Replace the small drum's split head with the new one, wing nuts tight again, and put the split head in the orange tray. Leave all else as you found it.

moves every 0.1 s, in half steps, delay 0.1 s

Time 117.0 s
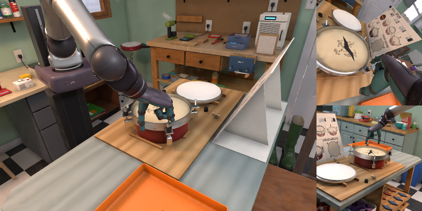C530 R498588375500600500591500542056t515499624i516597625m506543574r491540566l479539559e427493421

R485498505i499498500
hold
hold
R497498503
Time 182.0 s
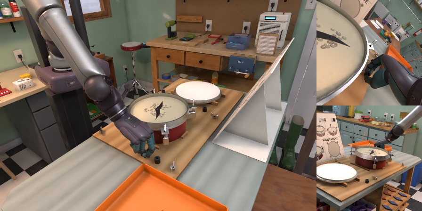C530 R486612371500600500589500455009t515535623i524559625m506559624r490543556l478542551e414493415

hold
Rt502510497i499494498
R499500502t501504498i499497499m500498499
R499502502t500499500i500501500m500501500
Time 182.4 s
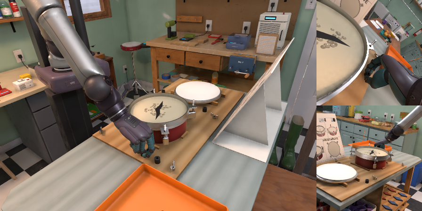C530 R486612371500600500589500455009t515535623i524559625m506559625r490543556l478542551e414493416

Rt500497500i500503500m500503500
Rt500496500i500505500m500505500
Rt500491500i500509500m500510500r500499502l500499501
Rt500489501i500511501m500508501r500498506l501498505
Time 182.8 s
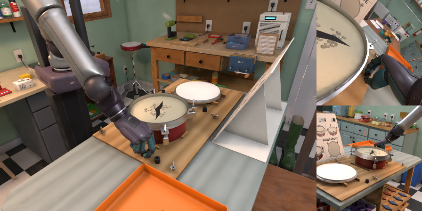C530 R486612371500600500589500455014t515533623i524562625m506562624r490543556l478542551e414493415

Rt500489501i500510501r500499504l501499504
Rt500492501i500508501r501497504l501498505
R499488502i500506500r500498504l501499504
R499470502l500499504
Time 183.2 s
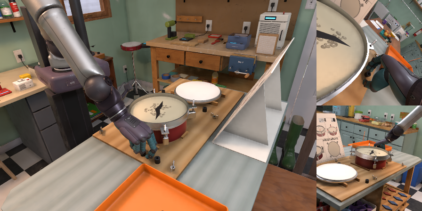C530 R486612371500600500589500455034t515522624i523571625m506570625r490541561l478540555e414493415

R497436501t500501500i500499500r500500502l500500502
R496404500t500504500i500496500r500501502l500500501
R496384505i500496500
R502380512i500498500
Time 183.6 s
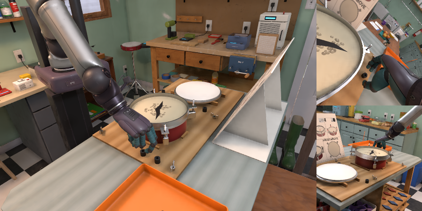C530 R485604371500600500589500455036t515521624i524573625m506570625r490539565l478539559e414488421

R507398520501492503500t500504499i500499500m500498499
R514422529500484504500t500501500m500499500
R522450541500472506500t500503500i500499500m500498500
R527470550498462510500t500499500m500500501
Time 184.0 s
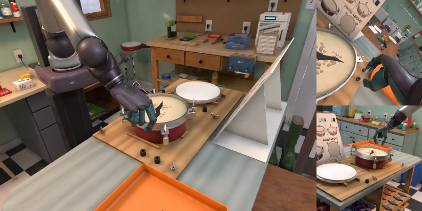C530 R487587374499600500591501458030t515525624i523571625m506569625r490540566l478539559e415479433

R532484560498454510500t500502500i500499500m500499500
R533494567497452512500t500501500
R534498570497450512500t500503500i500499500m500498499
R536502572497452512500t499500500m500499500
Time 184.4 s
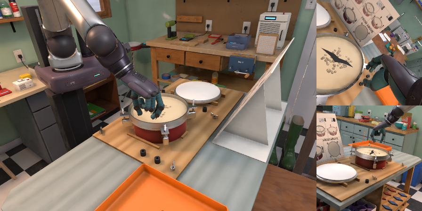C530 R491583383494600498598506480028t515526624i523570625m506568625r490540566l478539559e416477436

R537502573498452510500t500502500i500499500m500499500
R537502573498452510500t499500500
R537500573497450512500t500502500i500499500m500499500
R536500572497452512500t500501500
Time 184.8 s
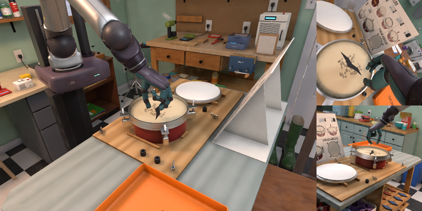C530 R498583395488599493599512508025t515527624i523569625m506567625r490540566l478539559e419478437

R537500573497452512500t500502500
R537502573497452512500t500501500m500499500e537510509
R537500573497452512500t500502500i500499500e540512508
R537500573499452513500t500500501e542514508
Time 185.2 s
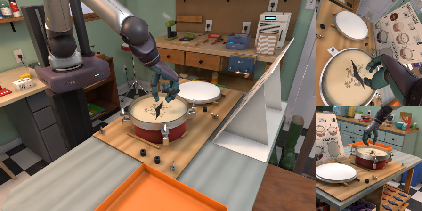C530 R504584407484598488592519535023t515529624i523568625m506566625r490540566l478539559e424479438

R537498575500452511500t500502500m500499500
R535500574500452511500t500501500
R531500573498452510500t500503499
R530500570498454510500t500507498i500497499m500497499r500500499l501500499
